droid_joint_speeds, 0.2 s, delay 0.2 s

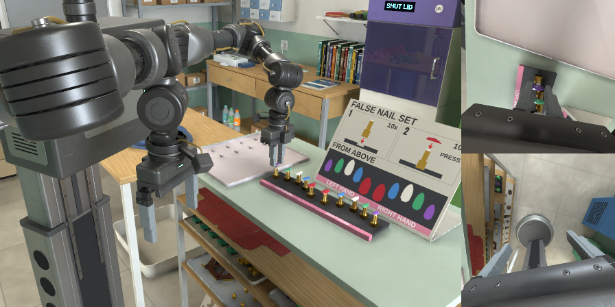R joints 104 21 -89 138 -84 12 -152, 362 -135 1097, 0 0 -100, 0 -100 0, 110. L joints 84 88 -108 124 -69 -13 102, 289 512 928, 0 0 -100, 37 93 0, 24. Torso joints 827. Base. Camera 754 -617 1489, -45 80 -40, 87 49 -1

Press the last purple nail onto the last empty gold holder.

[0.00, -0.01, 0.00, -0.01, 0.00, 0.00, 0.00, 0.00, -0.06, -0.02, -0.04, -0.06, 0.10, -0.03, -0.05, 0.83, 0.000, 0.000, 0.000, 0.00]
